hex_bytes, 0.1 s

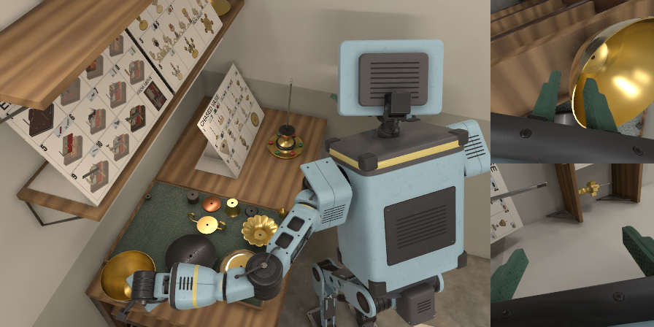R 355 933 1247, -87 -34 37, 31 -94 -13, 110. L -325 1169 527, -27 91 30, -61 -40 68, 27. Base. Camera 1274, -1 74 67, 100 1 0

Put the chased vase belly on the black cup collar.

80080080080080080000F801802821800800800C08800800800
